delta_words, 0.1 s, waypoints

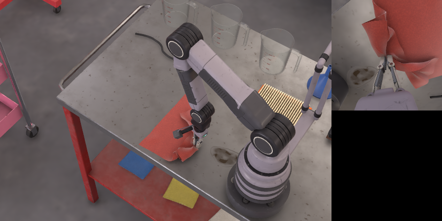R 100 1633 991, -4 100 4, -65 -5 76, 2. Camera 1656, 0 82 57, 100 1 0

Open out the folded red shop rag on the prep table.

R away 1 tipaway 0 open 3
